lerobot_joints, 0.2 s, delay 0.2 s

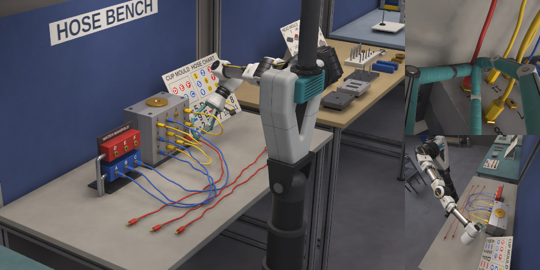R joints 62 34 -38 21 93 -86 -106, 665 -401 62, 17 66 -73, 10 72 68, 4, tips 0 -5 195, 12 0 201, 8 1 191. Torso joints 502. Base. Camera -831 1565 1159, 54 -74 -40, -80 -60 0
{"j1.pos": 61.9, "j2.pos": 34.2, "j3.pos": -38.4, "j4.pos": 20.7, "j5.pos": 92.9, "j6.pos": -86.5, "j7.pos": -106.3, "grip.pos": 2, "thumb_x.pos": 0.0, "thumb_y.pos": -4.6, "thumb_z.pos": 194.9, "index_x.pos": 12.1, "index_y.pos": -0.2, "index_z.pos": 200.8, "middle_x.pos": 7.9, "middle_y.pos": 1.1, "middle_z.pos": 190.7, "t1.pos": 501.5, "forward.pos": 0.0, "left.pos": 0.0, "turn_left.pos": 0.0}

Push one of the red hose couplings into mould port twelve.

{"j1.pos": 62.0, "j2.pos": 33.9, "j3.pos": -38.0, "j4.pos": 20.2, "j5.pos": 92.3, "j6.pos": -86.5, "j7.pos": -106.9, "grip.pos": 16, "thumb_x.pos": 0.0, "thumb_y.pos": -18.1, "thumb_z.pos": 200.1, "index_x.pos": 15.7, "index_y.pos": 10.9, "index_z.pos": 199.6, "middle_x.pos": -21.8, "middle_y.pos": 11.3, "middle_z.pos": 201.0, "t1.pos": 501.4, "forward.pos": 0.0, "left.pos": 0.0, "turn_left.pos": 0.0}
